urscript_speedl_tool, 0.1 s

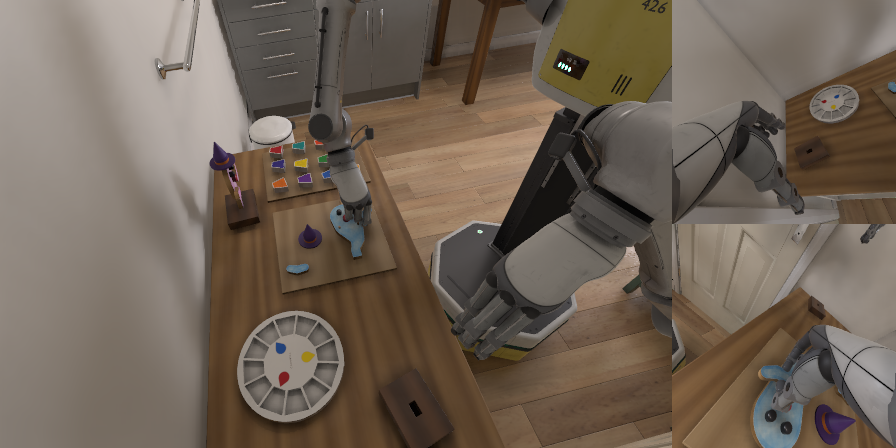R 15 645 548, 0 100 0, 32 0 -95, 6, tips 17 36 122, 18 67 123, 7 48 69, -11 46 60. L 182 412 191, 0 100 0, 85 0 52, 104, tips 9 10 133, 25 -112 135, 6 -113 135, -11 -113 131. Camera 689, -5 77 63, 100 7 0

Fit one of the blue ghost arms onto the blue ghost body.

speedl(in_tool([0.000, 0.000, 0.020, 0.00, 0.00, 0.00]), a=5) # right
rq_move(255) # right
set_thumb([0.000, 0.000, 0.000]) # right
set_index([0.000, 0.000, 0.000]) # right
set_middle([0.000, 0.000, 0.000]) # right
set_ring([0.000, 0.000, 0.000]) # right
speedl(in_tool([0.000, 0.000, 0.000, 0.00, 0.00, 0.00]), a=5) # left
rq_move(0) # left
set_thumb([0.000, 0.000, 0.000]) # left
set_index([0.000, 0.000, 0.000]) # left
set_middle([0.000, 0.000, 0.000]) # left
set_ring([0.000, 0.000, 0.000]) # left
